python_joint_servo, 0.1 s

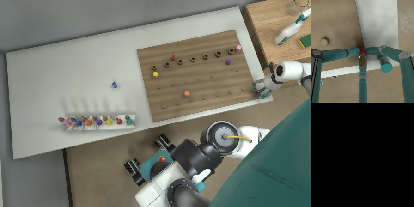R joints 92 136 -113 97 -94 67 -62, 44 -674 24, 0 0 -100, -92 -40 0, 9, tips 0 -11 197, 10 7 198, -8 6 198. Torso joints 384. Base. Camera 91 1 1212, 20 -16 -97, -62 -79 0
arm.servo_j([1.601, 2.376, -1.975, 1.688, -1.634, 1.177, -1.086])
arm.gripper.move(0.009)
arm.move_thumb(0.000, -0.011, 0.197)
arm.move_index(0.010, 0.007, 0.198)
arm.move_middle(-0.008, 0.006, 0.198)
torso.move(0.384)
base.move(0.000, 0.000, 0.000)

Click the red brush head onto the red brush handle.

arm.servo_j([1.586, 2.382, -1.950, 1.697, -1.624, 1.191, -1.086])
arm.gripper.move(0.046)
arm.move_thumb(0.000, 0.019, 0.184)
arm.move_index(-0.029, -0.017, 0.175)
arm.move_middle(0.029, -0.018, 0.175)
